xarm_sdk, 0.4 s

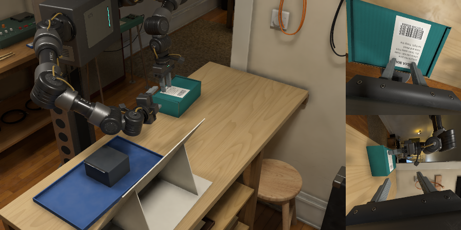R 533 -245 1014, -4 100 -7, -18 6 98, 70. L 475 -33 937, 11 -1 -99, -8 -100 0, 40. Base. Camera 1173 -1489 1879, -34 75 -56, 91 41 -1
right.set_servo_cartesian([533.3, -245.1, 1014.4, 93.9, 10.2, -177.2])
right.set_gripper_position(542)
left.set_servo_cartesian([475.2, -32.7, 937.3, -180.0, -6.2, -4.8])
left.set_gripper_position(307)
base.move(0.0, 0.0, 0.0)

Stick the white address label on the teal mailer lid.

right.set_servo_cartesian([533.5, -245.1, 1014.4, 93.9, 10.2, -177.2])
left.set_servo_cartesian([478.5, -32.0, 947.4, -180.5, -5.9, -0.7])
left.set_gripper_position(276)
base.move(-0.3, 0.0, 0.0)
